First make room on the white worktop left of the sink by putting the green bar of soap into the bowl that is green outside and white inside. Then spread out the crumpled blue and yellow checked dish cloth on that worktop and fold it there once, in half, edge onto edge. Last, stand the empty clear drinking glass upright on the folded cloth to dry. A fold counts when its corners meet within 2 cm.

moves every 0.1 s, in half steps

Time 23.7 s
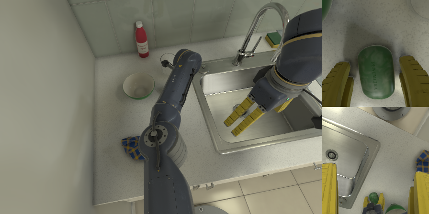C560 R551606307500600500411500454110e632555335 L504677379482597515564500577073e492607288

hold
hold
hold
L500500500
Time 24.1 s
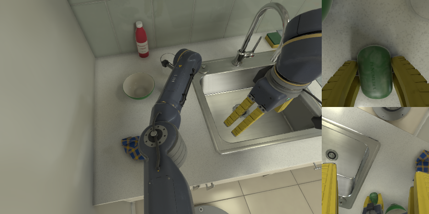C560 R551606307500600500411500454110e632555335 L504677379482597515564500577052e492607288

hold
hold
L498484500500502500500
L494464501500504500500
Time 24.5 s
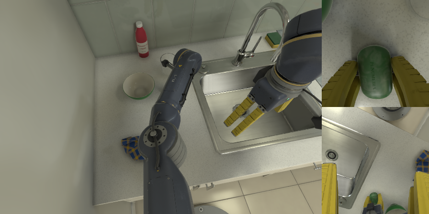C560 R551606307500600500411500454110e632555335 L504676379482597515564500577051e491607288

L486442502500508500500
L479428503500512500500
L465428504500518500500
L447438503498524500500
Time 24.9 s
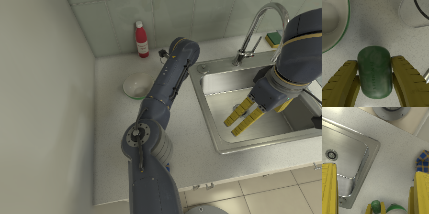C560 R551606307500600500411500454110e632555335 L499662380483597517571500570051e481602288

L426452504498530500500
L410466505500534500500
L404480506500536498500
L406490506500536500500
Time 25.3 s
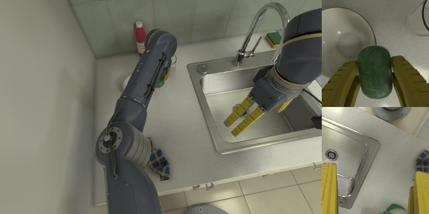C560 R551606307500600500411500454110e632555335 L481654381488597520586500551051e468599285

L416500506502530500500
L428508504502522500500
L445512503502516500500
L463512504502512500500
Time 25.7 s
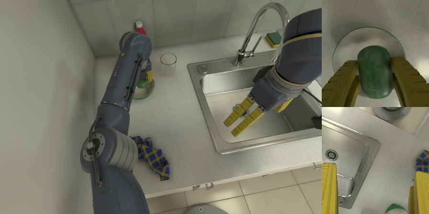C560 R551606307500600500411500454110e632555335 L465656381492597522594500534051e461599282

L481506503
L494502501
hold
hold
L500506498
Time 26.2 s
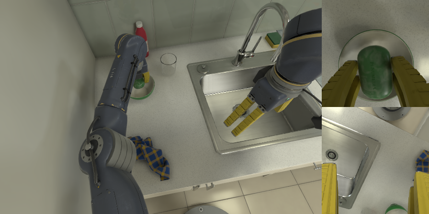C560 R551606307500600500411500454110e632555335 L462657382493597523595500532051e461600282

L500514498
L500522500
L500528502
L500534500500500502500
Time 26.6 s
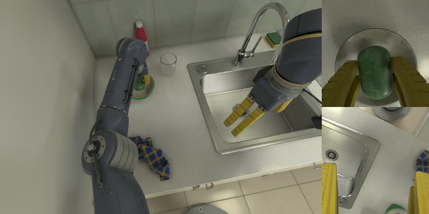C560 R551606307500600500411500454110e632555335 L462660382493597523595500532051e462602282

L498536500
L500534500
L500530500
L500524500
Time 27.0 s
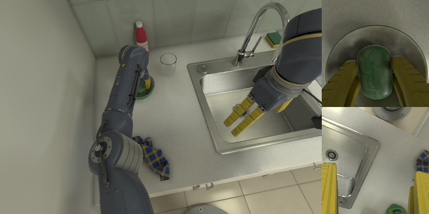C560 R551606307500600500411500454110e632555335 L462669382492597523595500532051e464605282

L498518500500500500510
L500508500500500500509
hold
hold
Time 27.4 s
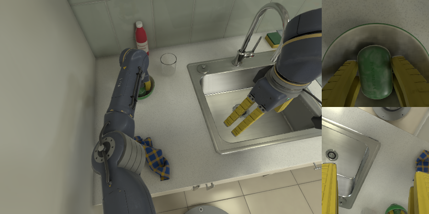C560 R551606307500600500411500454110e632555335 L462671381492597523595500532051e465606282

hold
hold
hold
hold
L500488500e490488500
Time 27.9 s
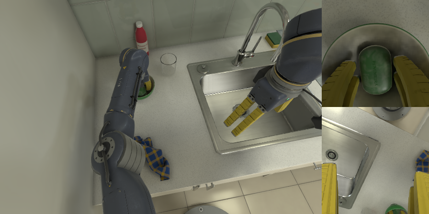C560 R551606307500600500411500454110e632555335 L462671381492597523595500532060e465606282

L500474498
L499458496
L501450496
L501444496
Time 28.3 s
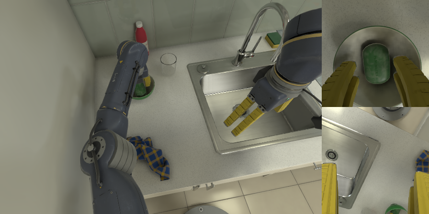C560 R551606307500600500411500454110e632555335 L462661381492597523595501532060e461602281

L501446496
L501456496
L500468498
L500482500
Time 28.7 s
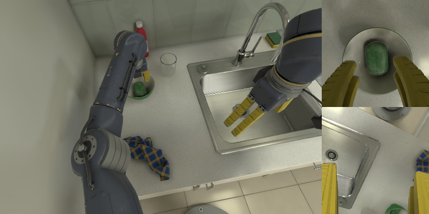C560 R551606307500600500411500454110e632555335 L462653380492597523595500532060e458598281

hold
hold
hold
hold
Le506512499
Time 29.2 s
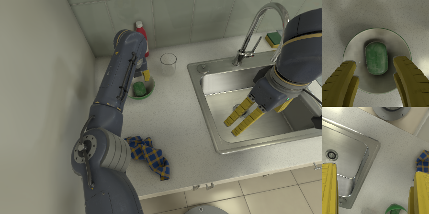C560 R551606307500600500411500454110e632555335 L462652380492597523595500532060e458598281

Le512524500
Le516528501
Le518528501
Le520528501
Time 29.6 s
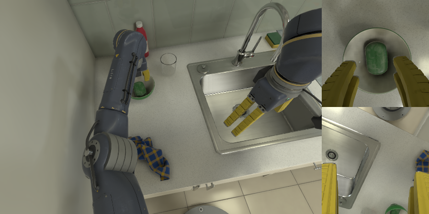C560 R551606307500600500411500454110e632555335 L462652380492597523595500532060e461603281

Le522528502
Le524526502
Le526524502
Le528522503
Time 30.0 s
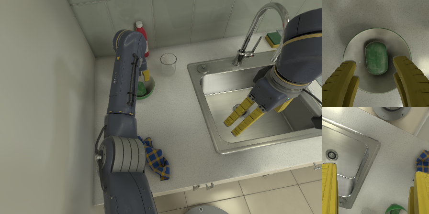C560 R551606307500600500411500454110e632555335 L462652380493597523595500532060e466608282

Le530520503
Le530518503
Le530516503
Le530514503
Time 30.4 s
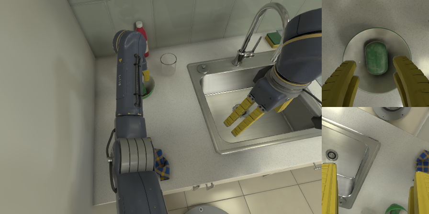C560 R551606307500600500411500454110e632555335 L462652380493597523595500532060e472612283

hold
Le514506502
hold
hold
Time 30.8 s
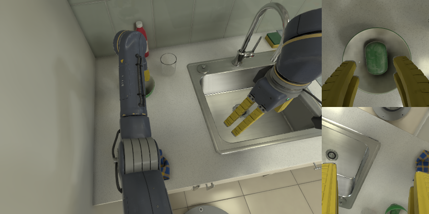C560 R551606307500600500411500454110e632555335 L462652380492597523595500532060e476614283

hold
L500498498500490498485
L500498498501476494500
L500496498504462488500
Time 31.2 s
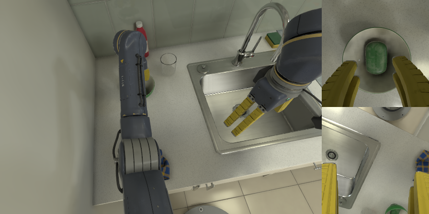C560 R551606307500600500411500454110e632555335 L462652380492597522592498540057e476614283

L500496498504452487500
L501496496505444485500
L501494496505440485500
L501494496505440485500
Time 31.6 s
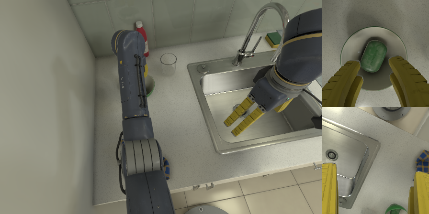C560 R551606307500600500411500454110e632555335 L462651379494597524563485576046e478616283

L501494496505440483500
L501496494505438483500
L499494496507438485500
L501494496507440485500
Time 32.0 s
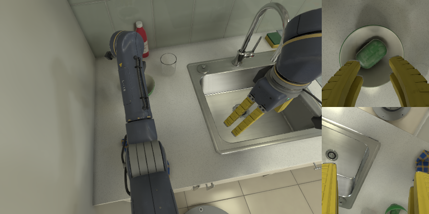C560 R551606307500600500411500454110e632555335 L462649378495596526521476595046e480619282

L501496496505440483500
L501496494505440483500
L501496494505440483500
L499500492505440483500
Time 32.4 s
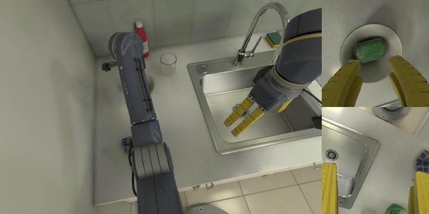C560 R551606307500600500411500454110e632555335 L463648377496596528479472594046e484621282

L500502490505440483500
L502500490505440481500
L500500490505440481500
L498502489505440483500
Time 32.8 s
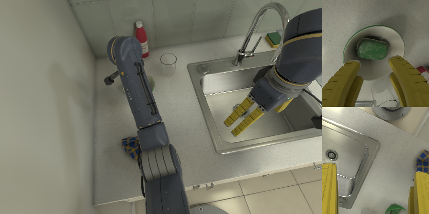C560 R551606307500600500411500454110e632555335 L462649375497595530437474573046e490625281

L500500490505440483500
L500500490505440481500e515514494
L500502490505440481500e502520490
L498502488505442483500e500520490
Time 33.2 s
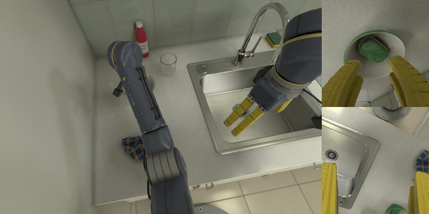C560 R551606307500600500411500454110e632555335 L462649373496594533408483536046e494629280

L500500486505442483500e500522488
L502504478507446483500e499532482
L500504465509454483500e500544474
L504508440510466488500e513564460
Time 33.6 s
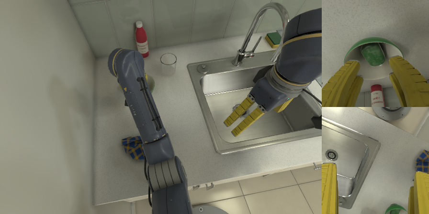C560 R551606307500600500411500454110e632555335 L462649366494593537400496493046e494636276

L506510416511478494500e521580445
L507514398511488496500e537586435
L507516386512494498500e539584427
L508516380512496500500e518586416
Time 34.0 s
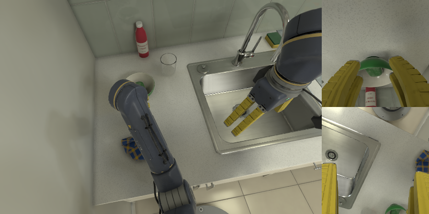C560 R551606307500600500411500454110e632555335 L465652343492588546401499484046e501654262

L506516377512498500500e500582407
L508520378510500500500e506574406
L510522378510500500500e504568401
L512524378510500502500e509562396
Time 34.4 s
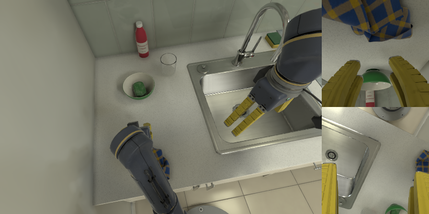C560 R551606307500600500411500454110e632555335 L467656317490583555402500482046e501671240

L514528381508500501500e495558386
L517528387506500501500e491552383
L514526395506502501500
L512522417504502499500
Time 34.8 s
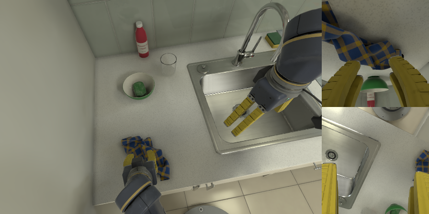C560 R551606307500600500411500454110e632555335 L471661293488579560402500482046e501683215

L510518441502502498500
L505510470
L500504490500500500500
hold
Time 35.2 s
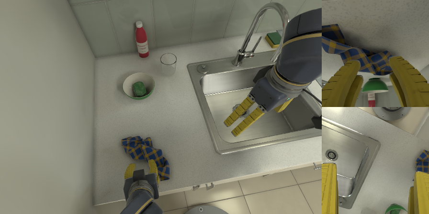C560 R551606307500600500411500454110e632555335 L472663287489579561402500482046e502685206

hold
L512504500500502500503
L524508502
L536514502
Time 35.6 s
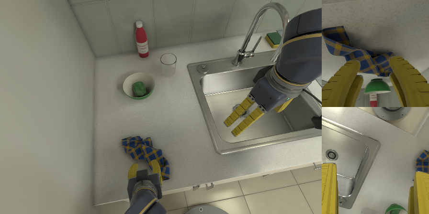C560 R551606307500600500411500454110e632555335 L475664287489579561402500482047e503686204

L540520503
L534528502500500502500
L524532500
L516534499
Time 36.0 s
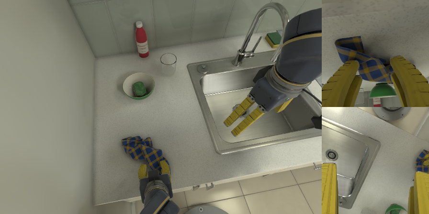C560 R551606307500600500411500454110e632555335 L482670288488579560402499482050e504687197

L510530500e480504464
L508526499500500498497e482502473
L504518499
L502510500
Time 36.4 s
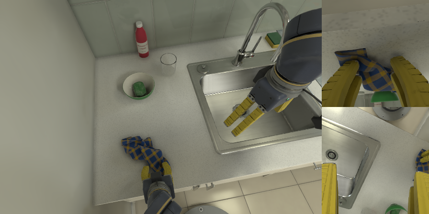C560 R551606307500600500411500454110e632555335 L483675288489579560402500482050e501687191

hold
L500500500
L500500498500500500460
L500500500500500500460
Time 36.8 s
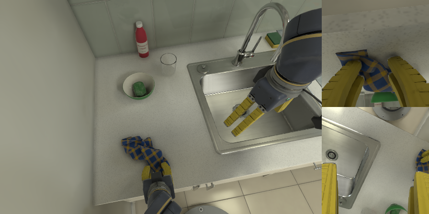C560 R551606307500600500411500454110e632555335 L483675288489579561402500482036e501687190

L500500500500500500460
L500500500500500500470
hold
hold
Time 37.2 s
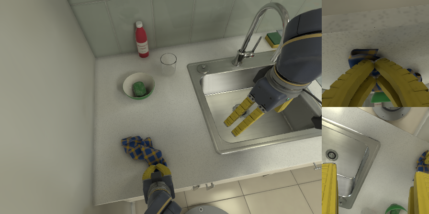C560 R551606307500600500411500454110e632555335 L483675288489579561402500482000e501687190

hold
hold
L496492501500498498500
L489482502501496494500
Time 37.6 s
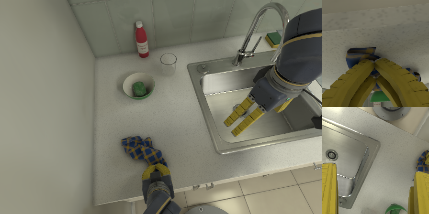C560 R551606307500600500411500454110e632555335 L483674288489579561402501481000e501687191

L483470505502492490500
L477464506500490486500
L471462505501486484500
L465466504503484484500
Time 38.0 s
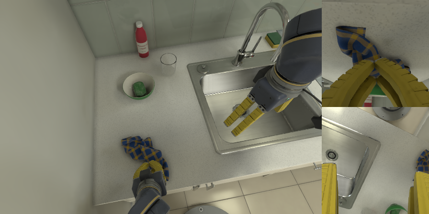C560 R551606307500600500411500454110e632555335 L477666289493579561404512473000e506686202

L459474501503484484500
L454482498500484486500
L452492494500484488500
L453502492500486490500e464500500
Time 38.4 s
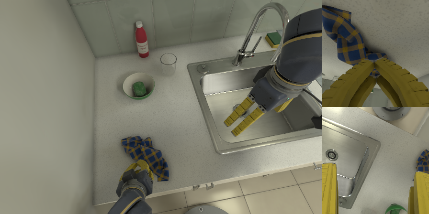C560 R551606307500600500411500454110e632555335 L467663288494579561410523463000e508684211

L455510492499490492500e440506474
L461516491501492496500e451506467
L469520491500496498500
L475520492
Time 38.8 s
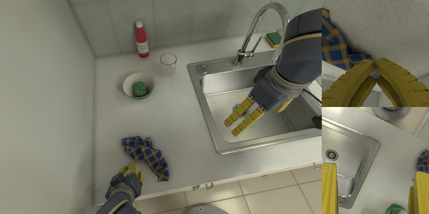C560 R551606307500600500411500454110e632555335 L459667286494579561413525459000e498685205

L481518493
L487512494
L494506497
L498502500
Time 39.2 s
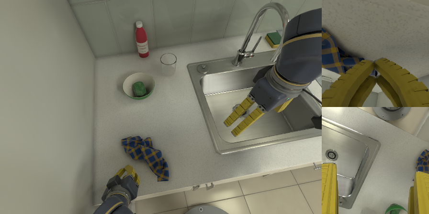C560 R551606307500600500411500454110e632555335 L457669285494579561412525459000e496686202

hold
hold
L513496504501504508500
L529492507499510516500
L547492510500514524500
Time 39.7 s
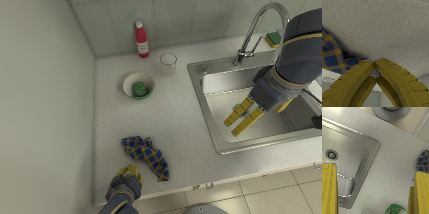C560 R551606307500600500411500454110e632555335 L460668286491579561410520462000e497686202

L557492514499518530500
L562496519500516526500
L559504520499512518500
L552514517500506510500
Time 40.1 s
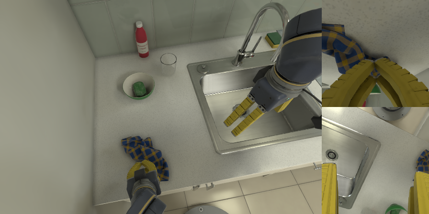C560 R551606307500600500411500454110e632555335 L473668290483577562404502472000e501686199

L542522515
L527526511
L513528506500502500500
L506524501
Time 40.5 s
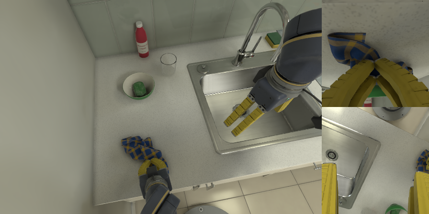C560 R551606307500600500411500454110e632555335 L479673292483577562404500473000e502687194

L504518499
hold
hold
hold
hold
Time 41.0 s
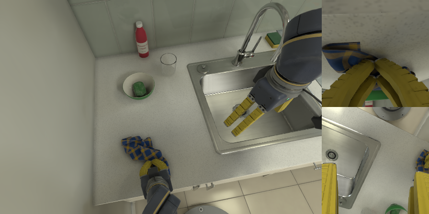C560 R551606307500600500411500454110e632555335 L480675292483576562404500473000e501687192

L500502500
L500506500
L500506500
L500508500
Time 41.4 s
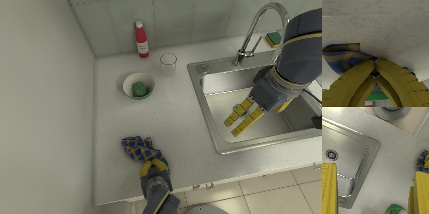C560 R551606307500600500411500454110e632555335 L480676292483576562404500473000e501687191

L494508499500496500500
L483506493500492500500
L470506487500486500500
L459506481498482502500
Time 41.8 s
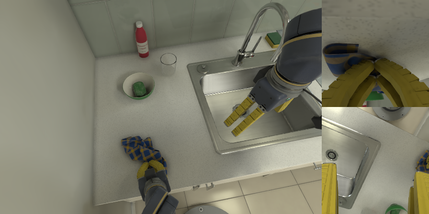C560 R551606307500600500411500454110e632555335 L476676291479576561406501466000e502687191

L453506478498480502500
L451506480500478502500
L451506480500478502500
L450506481498478502500
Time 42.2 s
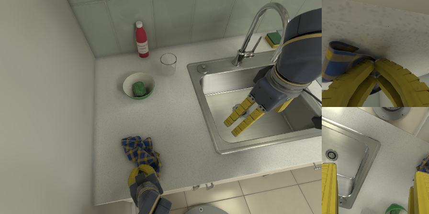C560 R551606307500600500411500454110e632555335 L467676286470576557412501453000e503687190

L450506483498478502500
L450506483500480502500
L450506483500480502500
L450506483500480502500
